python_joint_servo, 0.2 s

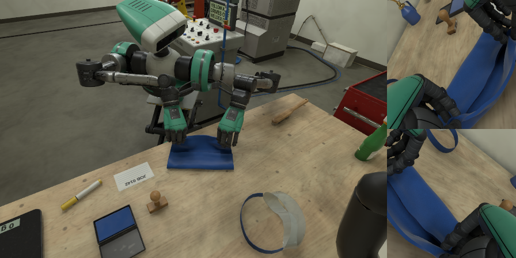R joints 119 0 -88 92 -108 74 -116, 456 206 60, 0 -1 -100, 85 53 -1, 1, tips 15 35 126, 21 52 126, 4 49 126, -12 47 122, -27 49 109. L joints -40 73 77 130 90 -77 11, 418 365 60, 0 0 -100, -97 25 0, 2, tips 16 -42 122, 21 -58 125, 4 -60 124, -12 -57 122, -28 -59 109. Torso joints 154. Camera 991 409 624, -72 -20 -67, -27 96 -1
right.servo_j([2.081, -0.006, -1.530, 1.597, -1.877, 1.300, -2.022])
right.gripper.move(0.001)
right.move_thumb(0.015, 0.035, 0.126)
right.move_index(0.021, 0.052, 0.126)
right.move_middle(0.004, 0.049, 0.126)
right.move_ring(-0.012, 0.047, 0.122)
right.move_little(-0.027, 0.049, 0.109)
left.servo_j([-0.695, 1.281, 1.350, 2.267, 1.568, -1.344, 0.189])
left.gripper.move(0.002)
left.move_thumb(0.016, -0.042, 0.122)
left.move_index(0.021, -0.058, 0.125)
left.move_middle(0.004, -0.060, 0.124)
left.move_ring(-0.012, -0.057, 0.122)
left.move_little(-0.028, -0.059, 0.109)
torso.move(0.154)

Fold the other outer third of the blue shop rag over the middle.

right.servo_j([2.058, -0.040, -1.544, 1.472, -1.878, 1.256, -2.108])
right.gripper.move(0.000)
right.move_thumb(0.017, 0.059, 0.118)
right.move_index(0.020, 0.040, 0.122)
right.move_middle(0.004, 0.044, 0.124)
right.move_ring(-0.012, 0.048, 0.122)
left.servo_j([-0.700, 1.373, 1.298, 2.162, 1.554, -1.281, 0.174])
left.gripper.move(0.000)
left.move_thumb(0.017, -0.050, 0.119)
left.move_index(0.021, -0.052, 0.123)
left.move_middle(0.004, -0.057, 0.123)
left.move_ring(-0.012, -0.055, 0.122)
left.move_little(-0.027, -0.058, 0.109)
